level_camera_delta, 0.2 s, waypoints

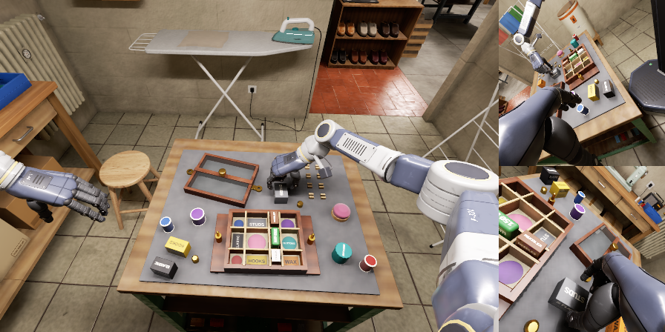R 106 631 480, 0 100 0, -100 0 1, 36, tips 15 12 124, 15 82 126, 6 43 74, -10 40 66, -21 40 59. L -397 486 283, 0 100 0, -100 0 -6, 96, tips 15 12 123, 21 -106 124, 4 -106 125, -13 -107 122, -28 -104 102. Base. Camera 697, 0 74 67, 100 0 0

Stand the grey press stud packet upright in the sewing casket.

R500513500500500500500t500500500i500500500m500500500r500500500l500500500 L500500500 B500500500
